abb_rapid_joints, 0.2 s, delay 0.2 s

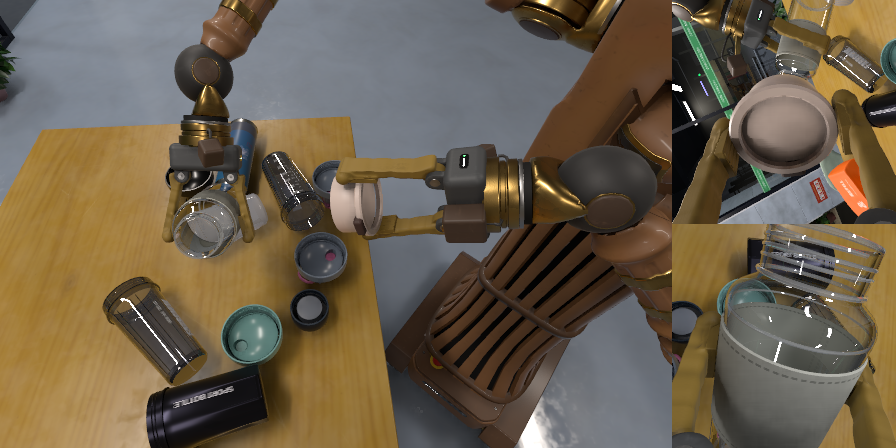R joints 131 62 21 84 -21 -32 -74, 562 -436 219, 53 42 -74, 69 -72 9, 91. L joints 58 -8 124 97 33 60 105, 462 -248 349, 42 -83 -36, -13 34 -93, 74. Torso joints 405. Camera 675 -109 665, -44 -37 -82, -65 76 1
T_ROB_R: MoveAbsJ [130.8,61.7,20.9,83.7,-20.8,-31.9,-74.3], vmax, fine, tool0;
T_ROB_R: g_MoveTo 91.3;
T_ROB_L: MoveAbsJ [57.6,-7.8,124.1,96.6,33.4,59.8,105.2], vmax, fine, tool0;
T_ROB_L: g_MoveTo 73.7;
Set_torso [404.8];

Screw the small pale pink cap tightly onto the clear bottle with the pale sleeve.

T_ROB_R: MoveAbsJ [129.9,70.4,29.2,88.2,-25.6,-30.8,-93.0], vmax, fine, tool0;
T_ROB_R: g_MoveTo 81.9;
T_ROB_L: MoveAbsJ [58.3,-9.3,123.6,94.8,33.1,59.5,113.6], vmax, fine, tool0;
T_ROB_L: g_MoveTo 64.1;
